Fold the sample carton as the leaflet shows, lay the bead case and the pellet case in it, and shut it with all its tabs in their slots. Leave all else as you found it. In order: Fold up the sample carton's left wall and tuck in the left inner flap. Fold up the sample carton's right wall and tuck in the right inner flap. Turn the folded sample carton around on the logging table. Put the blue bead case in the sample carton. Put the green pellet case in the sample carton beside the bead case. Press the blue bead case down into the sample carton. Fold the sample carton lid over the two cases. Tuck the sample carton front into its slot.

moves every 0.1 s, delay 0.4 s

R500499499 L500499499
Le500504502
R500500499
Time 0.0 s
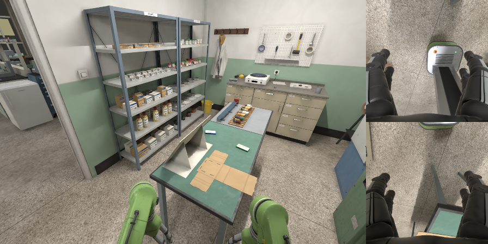C528 R562673321500600500404500526126t518426647i518574647m482574647r482426647e557638249 L471673334500600500596500473126t518574647i518426647m482426647r482574647e461631260 E516528

L500500499
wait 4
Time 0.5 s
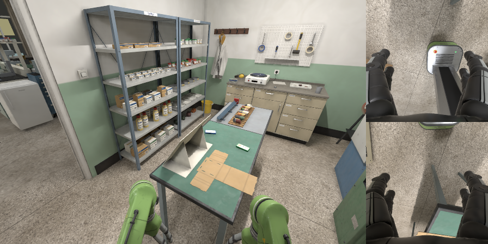C528 R562673321500600500404500526126t518426647i518574647m482574647r482426647e557638249 L471673334500600500596500473126t518574647i518426647m482426647r482574647e461631260 E516528

B500502499
B500507497
B500515493
B500523488
B501532484
B501540480
B501547477
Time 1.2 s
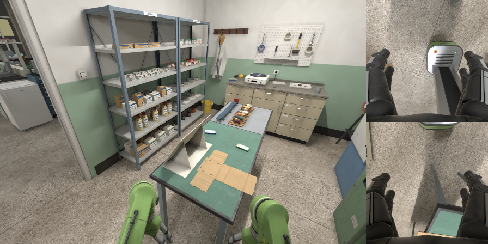C528 R562673321500600500404500526126t518426647i518574647m482574647r482426647e554638250 L471673334499600500596501473126t518574647i518426647m482426647r482574647e458631261 E516528

B501552474
B501556472
B502560470
B502562469
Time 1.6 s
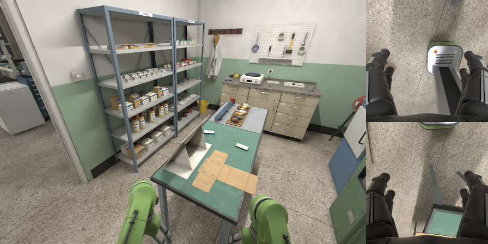C528 R561673321500600500404500526126t518426647i518574647m482574647r482426647e553638250 L471673334500600500596500473126t518574647i518426647m482426647r482574647e457631262 E516528

B502563468
B502564468
B502563469
B501561470
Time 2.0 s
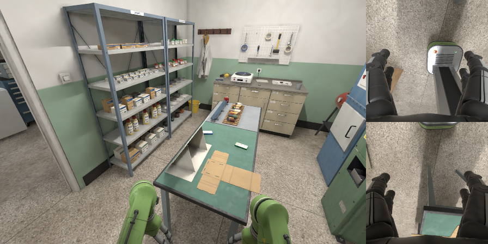C528 R562673321500600500404500526126t518426647i518574647m482574647r482426647e553638250 L471673334500600500596500473126t518574647i518426647m482426647r482574647e457631262 E516528

B501558471
B501553473
B501547476
B501541480
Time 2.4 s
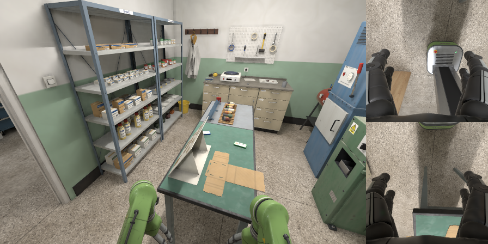C528 R562673321500600500404500526126t518426647i518574647m482574647r482426647e554638250 L472673334500600500596500473126t518574647i518426647m482426647r482574647e458631262 E516528

B501534483
B501526487
B500517491
B500509496
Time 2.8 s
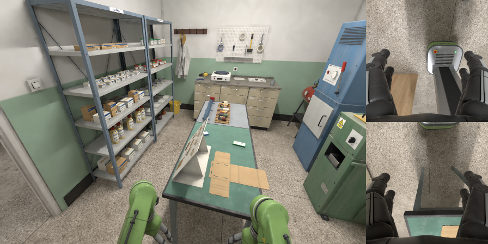C528 R563673321500600500404500527126t518426647i518574647m482574647r482426647e556638249 L472673334500600500596500473126t518574647i518426647m482426647r482574647e460631261 E516528

hold
hold
hold
hold
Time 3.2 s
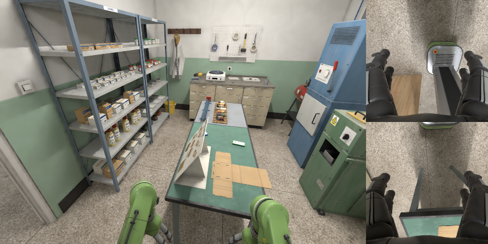C528 R563673321500600500404500527126t518426647i518574647m482574647r482426647e558638249 L472673333500600500596500473126t518574647i518426647m482426647r482574647e462631260 E516528

hold
hold
B500502499
B500509496
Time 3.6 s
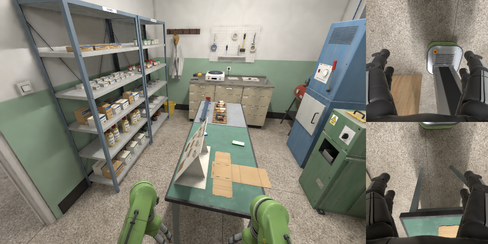C528 R562673321500600500404500526126t518426647i518574647m482574647r482426647e556638250 L471673334500600500596500473126t518574647i518426647m482426647r482574647e460631261 E516528

B500517491
B500526486
B501534482
B501542479
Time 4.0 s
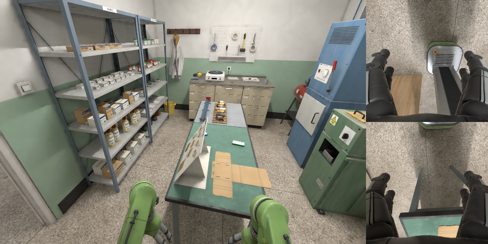C528 R562673321500600500404500526126t518426647i518574647m482574647r482426647e556638249 L471673334500600500596500473126t518574647i518426647m482426647r482574647e460631261 E516528

B501549476
B501554473
B502558470
B502561469
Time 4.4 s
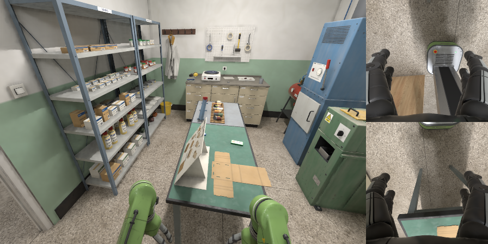C528 R561673322500600500404500526126t518426647i518574647m482574647r482426647e553638250 L470673334500600500596501473126t518574647i518426647m482426647r482574647e457631262 E516528

B502563468
B502564467
B502563468
B501562469
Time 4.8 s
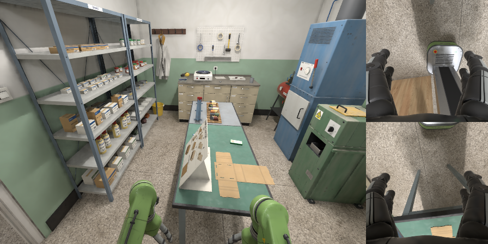C528 R562673321500600500404500526126t518426647i518574647m482574647r482426647e554638250 L471673334500600500596500473126t518574647i518426647m482426647r482574647e458631262 E516528

B501559470
B502555471
B502549475
B501543478
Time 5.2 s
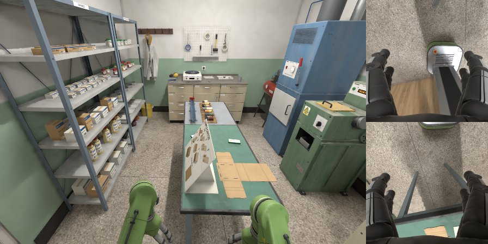C528 R562673321500600500404500526126t518426647i518574647m482574647r482426647e554638250 L472673334500600500596500473126t518574647i518426647m482426647r482574647e458631262 E516528

B500536482
B500528485
B500520490
B500511494
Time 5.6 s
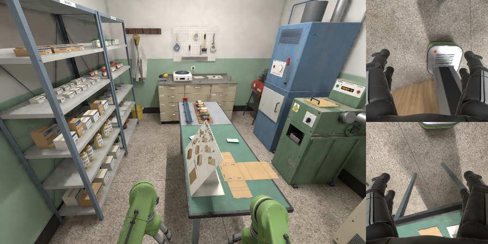C528 R563673321500600500404500526126t518426647i518574647m482574647r482426647e556638249 L472673334500600500596500473126t518574647i518426647m482426647r482574647e460631261 E516528

hold
hold
hold
hold
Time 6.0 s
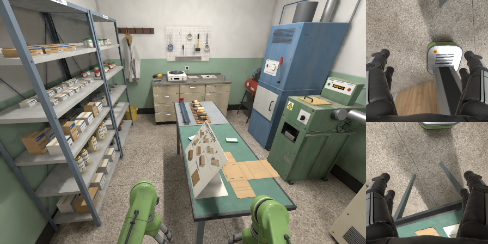C528 R563673321500600500404500527126t518426647i518574647m482574647r482426647e558638249 L472673333500600500596500473126t518574647i518426647m482426647r482574647e462631260 E516528

hold
hold
E494506
E475523
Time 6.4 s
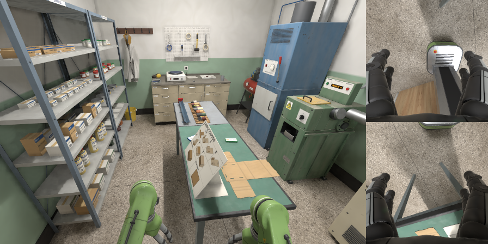C528 R562673321500600500404500526126t518426647i518574647m482574647r482426647e556638249 L471673334500600500596500473126t518574647i518426647m482426647r482574647e460631260 E516528

E454542
E445549
E458538
hold
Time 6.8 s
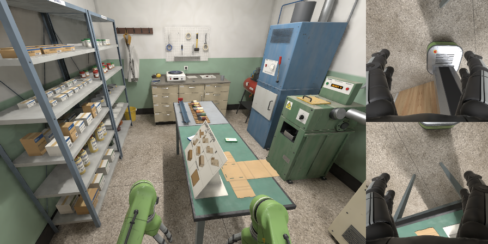C529 R561673322500600500403500525126t518426647i518574647m482574647r482426647e557638250 L470672333500600500597500475126t518574647i518426647m482426647r482574647e461631260 E515529

hold
hold
hold
hold
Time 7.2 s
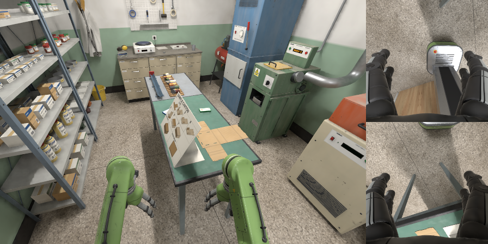C539 R542669332500600500400500506126t518426647i518574647m482574647r482426647e551634261 L451669325500600500600500494126t518574647i518426647m482426647r482574647e455627251 E504539

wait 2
B500498501
B501494503
B502489505
B503485507
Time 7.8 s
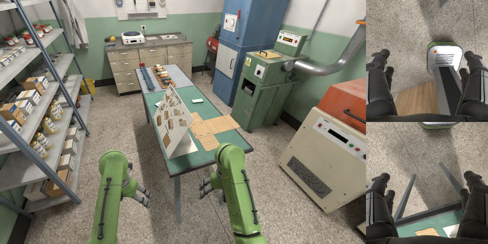C540 R540669333500600500400500504126t518426647i518574647m482574647r482426647e551634262 L449669325500600500600500496126t518574647i518426647m482426647r482574647e455627251 E503540

B503481509
B504476511
B505472514
B506468516
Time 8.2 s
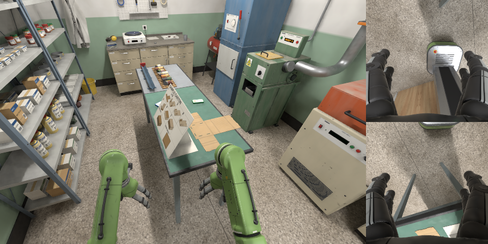C540 R541669333500600500400500504126t518426647i518574647m482574647r482426647e552634262 L450669325500600500600500496126t518574647i518426647m482426647r482574647e456627251 E503540

B507464518
B508460519
B508456521
B509453523
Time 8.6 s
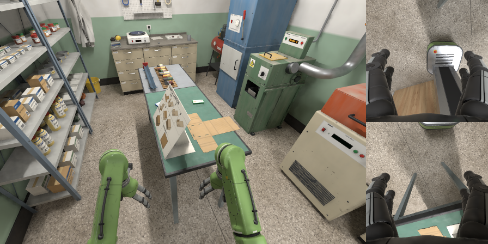C540 R541669333500600500400500504126t518426647i518574647m482574647r482426647e552634262 L449669325500600500600500496126t518574647i518426647m482426647r482574647e456627251 E503540

B510449525
B510446526
B511444527
B512441528
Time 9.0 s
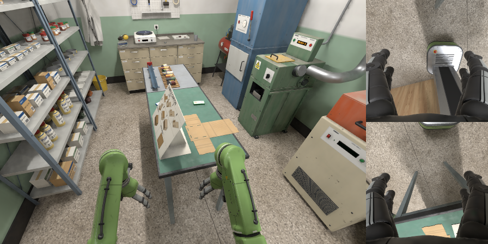C540 R540669333500600500400500504126t518426647i518574647m482574647r482426647e552634262 L449669325500600500600500496126t518574647i518426647m482426647r482574647e456627251 E503540

B512438530
B512436531
B513435532
B514433533
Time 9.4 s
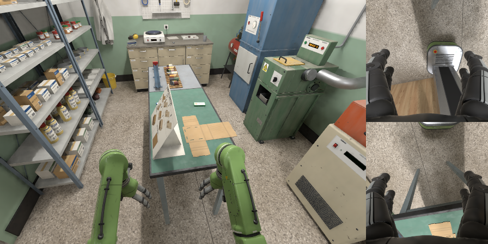C540 R540669333500600500400500504126t518426647i518574647m482574647r482426647e552634262 L449669325500600500600500496126t518574647i518426647m482426647r482574647e455627251 E503540

B514431534
B514431533
B514430534
B514429535
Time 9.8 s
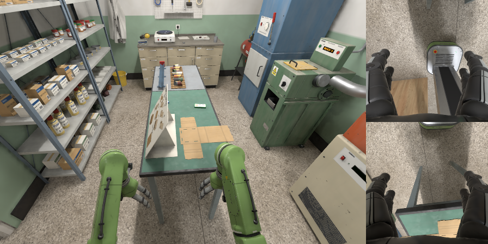C540 R540669333500600500400500504126t518426647i518574647m482574647r482426647e551634262 L449669325500600500600500496126t518574647i518426647m482426647r482574647e455627251 E503540

B514428535
B514429534
B514430534
B514431534
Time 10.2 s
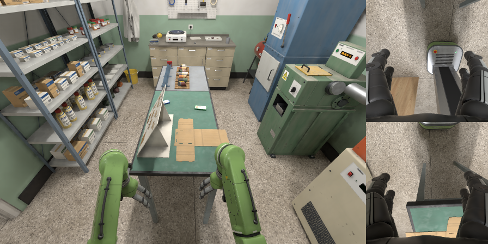C540 R540669333500600500400500504126t518426647i518574647m482574647r482426647e551634262 L449669325500600500600500496126t518574647i518426647m482426647r482574647e455627251 E503540

B514430534
B514432533
B513434532
B513435531
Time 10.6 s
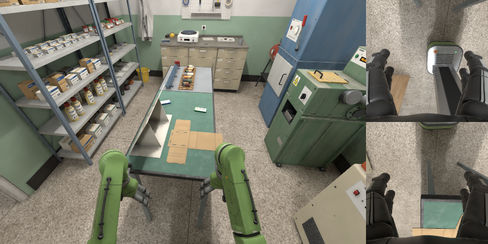C540 R540669333500600500400500504126t518426647i518574647m482574647r482426647e551634262 L449669325500600500600500496126t518574647i518426647m482426647r482574647e455627251 E503540

B512438530
B512440529
B511443528
B511446527
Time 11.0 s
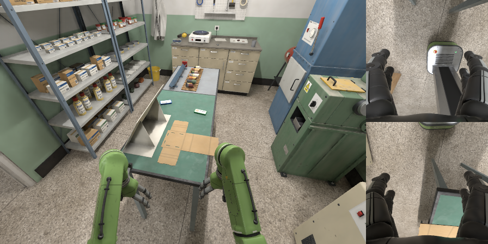C540 R540669333500600500400500504126t518426647i518574647m482574647r482426647e551634262 L449669325500600500600500496126t518574647i518426647m482426647r482574647e455627251 E503540

B510449525
B509451523
B508455522
B508459520
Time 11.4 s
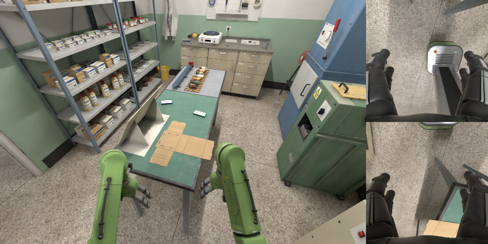C540 R540669333500600500400500504126t518426647i518574647m482574647r482426647e550634262 L449669325500600500600500496126t518574647i518426647m482426647r482574647e454627251 E503540

B507463518
B506466516
B506470515
B505475512
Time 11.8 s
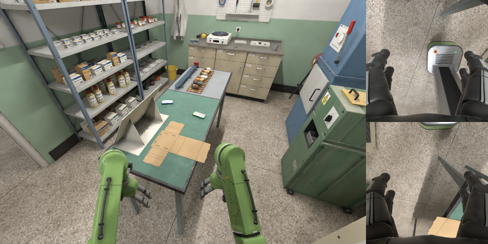C540 R540669333500600500400500504126t518426647i518574647m482574647r482426647e550634262 L449669325500600500600500496126t518574647i518426647m482426647r482574647e454627251 E503540

B504480510
B503484508
B502488506
B501492503
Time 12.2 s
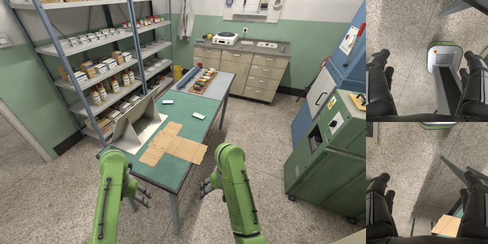C540 R540669333500600500400500504126t518426647i518574647m482574647r482426647e550634262 L449669325500600500600500496126t518574647i518426647m482426647r482574647e454627251 E503540

B500496502
B501497503
B504494506
B507488511
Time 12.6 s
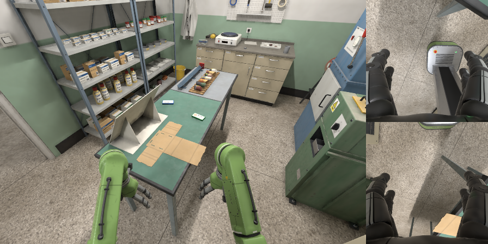C540 R540669333500600500400500504126t518426647i518574647m482574647r482426647e551634262 L449669324500600500600500496126t518574647i518426647m482426647r482574647e455627251 E503540

B510482517
B513477522
B516472526
B519468530
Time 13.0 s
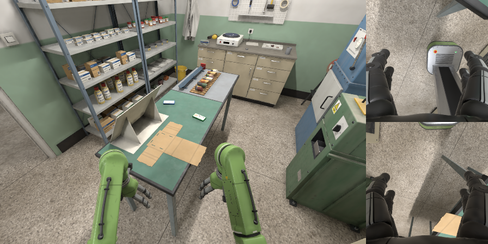C540 R541669333500600500400500504126t518426647i518574647m482574647r482426647e553634263 L450669325500600500600500496126t518574647i518426647m482426647r482574647e457627252 E503540

B521464535
B524460539
B526456542
B529452545
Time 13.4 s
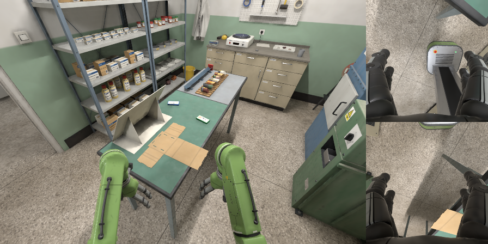C540 R540669333500600500400500504126t518426647i518574647m482574647r482426647e551634262 L449669325500600500600500496126t518574647i518426647m482426647r482574647e455627251 E503540

B531448549
B533446552
B534444555
B536441557
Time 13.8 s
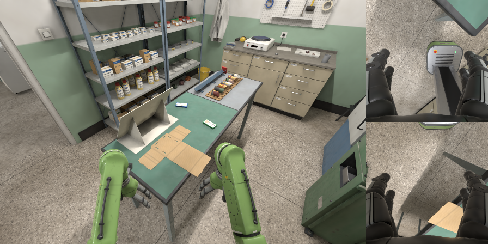C540 R541669333500600500400500504126t518426647i518574647m482574647r482426647e552634262 L449669325500600500600500496126t518574647i518426647m482426647r482574647e456627251 E503540

B537440558
B539438560
B539437561
B539436562
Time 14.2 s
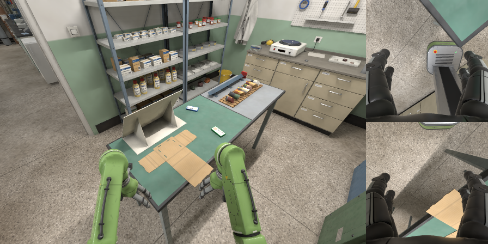C540 R540669333500600500400500504126t518426647i518574647m482574647r482426647e551634262 L449669325500600500600500496126t518574647i518426647m482426647r482574647e455627251 E503540

B539437561
B540436562
B539437561
B538439560
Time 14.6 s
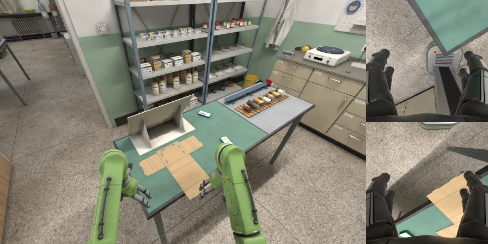C540 R540669333500600500400500504126t518426647i518574647m482574647r482426647e551634262 L449669325500600500600500496126t518574647i518426647m482426647r482574647e455627251 E503540

B538439559
B536441557
B535443555
B533446552
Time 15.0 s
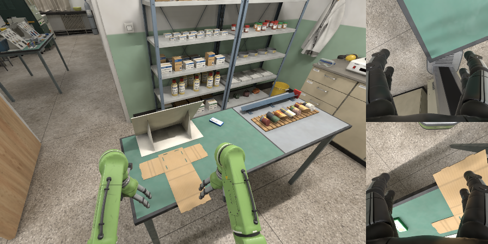C540 R540669333500600500400500504126t518426647i518574647m482574647r482426647e551634262 L449669325500600500600500496126t518574647i518426647m482426647r482574647e454627251 E503540

B531449549
B528452546
B526455543
B524459539
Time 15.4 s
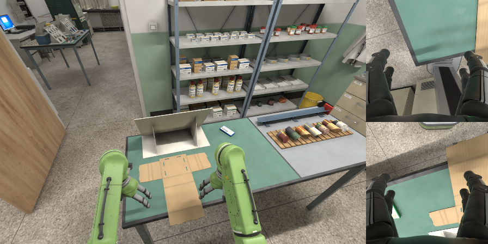C540 R540669333500600500400500504126t518426647i518574647m482574647r482426647e550634262 L449669325500600500600500496126t518574647i518426647m482426647r482574647e454627251 E503540

B522464535
B519468531
B516472527
B513477522
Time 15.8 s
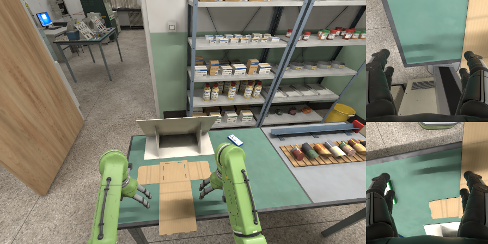C540 R540669333500600500400500504126t518426647i518574647m482574647r482426647e550634262 L449669324500600500600500496126t518574647i518426647m482426647r482574647e454627251 E503540

B511482517
B508487512
B504492508
hold
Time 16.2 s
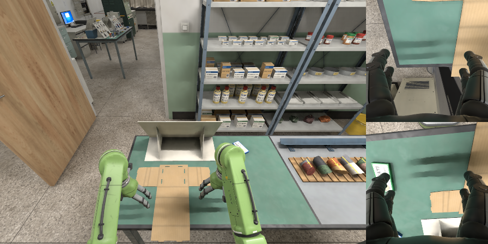C540 R540669333500600500400500504126t518426647i518574647m482574647r482426647e550634261 L449669324500600500600500496126t518574647i518426647m482426647r482574647e454627250 E503540

hold
hold
hold
hold
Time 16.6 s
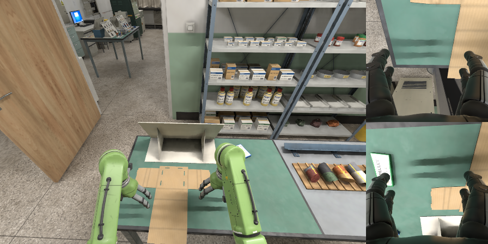C540 R540669332500600500400500504126t518426647i518574647m482574647r482426647e550634261 L449669324500600500600500496126t518574647i518426647m482426647r482574647e454627250 E503540

hold
hold
hold
hold
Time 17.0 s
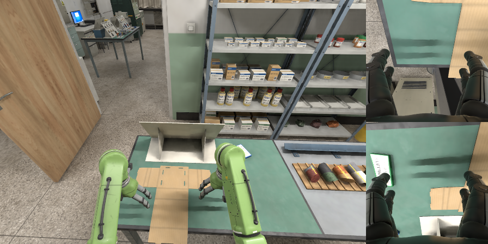C540 R540669333500600500400500504126t518426647i518574647m482574647r482426647e551634262 L449669325500600500600500496126t518574647i518426647m482426647r482574647e455627251 E503540

E500503
E501520
E502546
E503566
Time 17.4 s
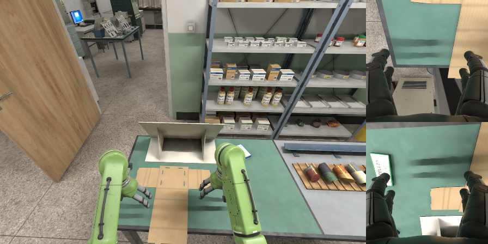C540 R540669333500600500400500504126t518426647i518574647m482574647r482426647e551634262 L449669325500600500600500496126t518574647i518426647m482426647r482574647e455627251 E503540

E503568
E503548
hold
hold
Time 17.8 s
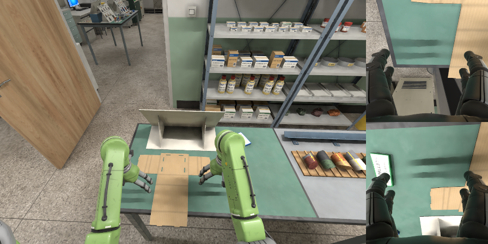C549 R541666334500600500400500505126t518426647i518574647m482574647r482426647e551631263 L450666326500600500600500495126t518574647i518426647m482426647r482574647e455625252 E503548

hold
hold
hold
hold
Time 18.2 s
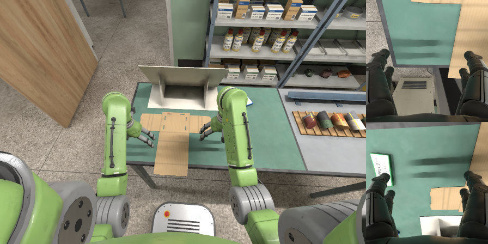C558 R542664335500600500400500506126t518426647i518574647m482574647r482426647e552629264 L451664329500600500600500494126t518574647i518426647m482426647r482574647e455622255 E504558

Lt500499500
Lt500482507i500508504m500508504r500492504
Lt500450510i500530510m500530510r500470510
Lt500420502i500553510m500553510r500447510
Lt500406479i500552506m500552506r500448506
Lt500433475i500536501m500536501r500464501
Lt500466482
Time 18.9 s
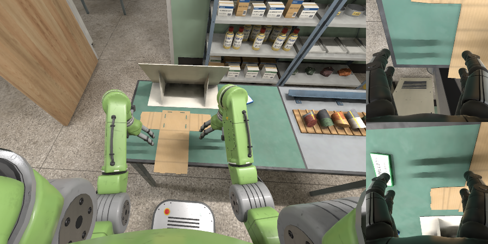C558 R542664335500600500400500506126t518426647i518574647m482574647r482426647e552629264 L451663329500600500600500494107t518556653i518433650m482433650r482567650e455622255 E504558

Lt500482488m500510499r500490499
Lt498489493i500519496m500509496r500491496
Lt492499498i500528483m500510485r500490485
Lt486514503i500526465m500506467r500494467
